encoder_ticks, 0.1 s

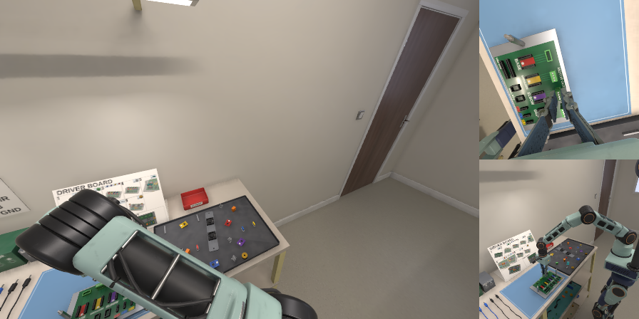R joints -50 55 -14 77 15 50 123, 475 397 51, -1 -1 -100, 100 -1 -1, 11. Torso joints 440. Base. Camera 2 96 741, 78 -38 -51, -44 -90 0
1477,2678,1891,2921,2217,2619,3445,11,440,0,0,2048

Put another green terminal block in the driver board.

1476,2681,1889,2912,2214,2630,3449,26,441,0,0,2048
